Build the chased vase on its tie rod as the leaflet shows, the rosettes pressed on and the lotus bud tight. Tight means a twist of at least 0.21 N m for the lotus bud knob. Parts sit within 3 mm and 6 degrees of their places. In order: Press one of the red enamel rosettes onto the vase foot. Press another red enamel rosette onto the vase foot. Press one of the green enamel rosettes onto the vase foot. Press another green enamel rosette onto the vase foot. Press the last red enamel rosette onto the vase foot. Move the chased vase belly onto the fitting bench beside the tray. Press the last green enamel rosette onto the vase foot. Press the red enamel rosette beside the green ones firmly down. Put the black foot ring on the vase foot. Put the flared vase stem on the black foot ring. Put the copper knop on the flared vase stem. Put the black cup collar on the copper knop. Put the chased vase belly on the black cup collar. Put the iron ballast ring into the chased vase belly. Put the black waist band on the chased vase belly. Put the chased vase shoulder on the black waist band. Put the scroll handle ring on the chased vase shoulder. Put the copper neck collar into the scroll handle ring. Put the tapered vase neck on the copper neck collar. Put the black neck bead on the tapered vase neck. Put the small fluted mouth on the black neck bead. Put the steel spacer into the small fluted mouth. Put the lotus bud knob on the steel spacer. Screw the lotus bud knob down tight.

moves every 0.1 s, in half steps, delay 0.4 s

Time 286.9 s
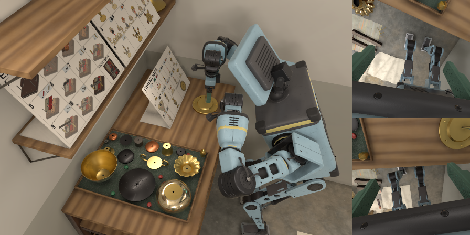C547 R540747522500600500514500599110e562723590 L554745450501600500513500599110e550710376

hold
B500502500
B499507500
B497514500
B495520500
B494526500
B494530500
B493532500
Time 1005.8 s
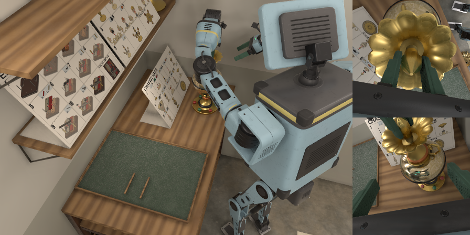C547 R576714562422561512527517595109e672735562 L542723570499600500545500411030e530688496

L501500502500506500500
L501500502500506500500
L500500500500506500500
L500500500500506500500
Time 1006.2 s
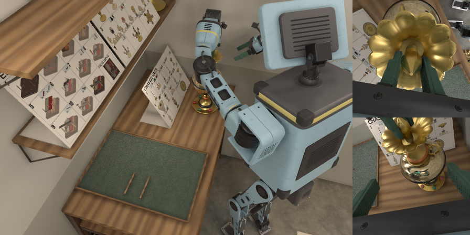C547 R576714562422561512527517595109e672735562 L542723570499600500541500409030e530688496

L500500500500506500500
L501500502500506500500
L501500502500506500500
L501500502500506500500
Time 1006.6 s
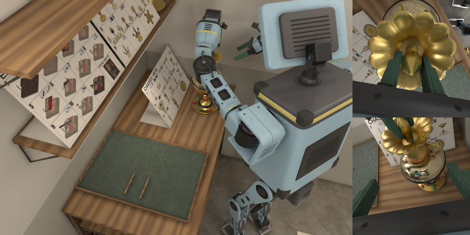C547 R575714562422561512527517595109e672735562 L542723570499600500538500407030e530688496

L501500502500506500500
L500500500500506500500
L500500500500506500500
L501500502500506500500
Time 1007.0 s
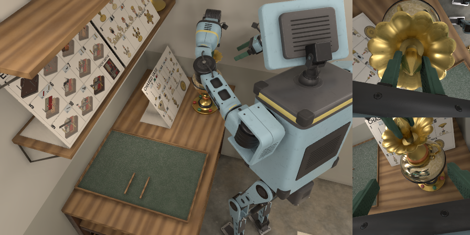C547 R575714562422561512527517595109e672735562 L542723570499600500534500406030e530688496

L501500502500508500500
L501500502500508500500
L501500502500506500500
L500500500500506500500
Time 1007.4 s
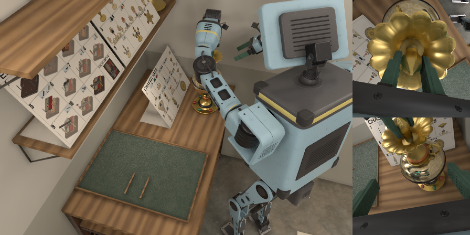C547 R575714562422561512527517595109e672735562 L542723570499600500530500405030e530688496

L500500500500506500500
L500500500500506500500
L501500502500506500500
L501500502500506500500
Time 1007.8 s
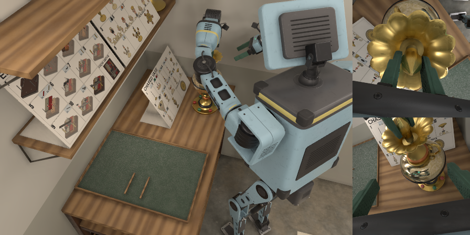C547 R575714562422561512527517595109e672735562 L542723570499600500526500403030e530688496

L501500502500506500500
L500500500500506500500
L500500500500506500500
L500500500500506500500
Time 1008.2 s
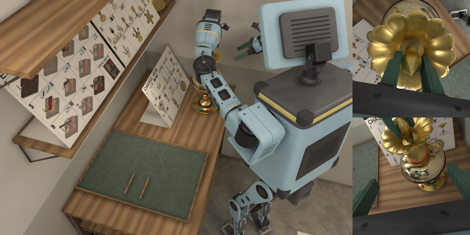C547 R575714562422561512527517595109e672735562 L542723570499600500522500402030e530688496

L501500502500506500500
hold
hold
L500500500500502500500
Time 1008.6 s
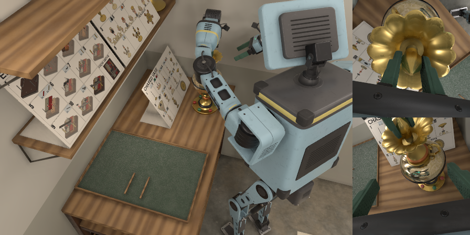C547 R576714562422561512527517595109e672735562 L542723570499600500518500402030e530688496

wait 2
L500500500500504500500
L500500500500508500500
L500500500500510500500
L500500500500508500500
